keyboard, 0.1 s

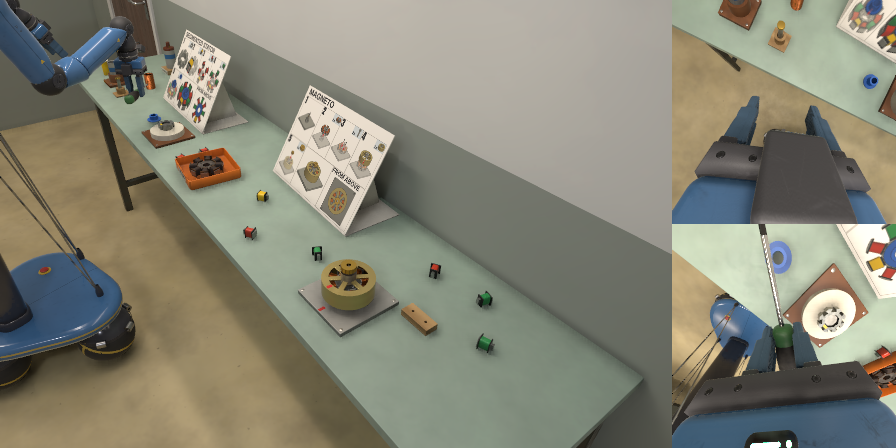R -714 685 1742, 0 100 0, 100 0 0, 27. L -1045 595 1912, 32 86 40, 79 0 -62, 68. Base. Camera 836, 0 59 81, 100 -1 0

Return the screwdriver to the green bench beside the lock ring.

R> x27 B 1 3 0.0
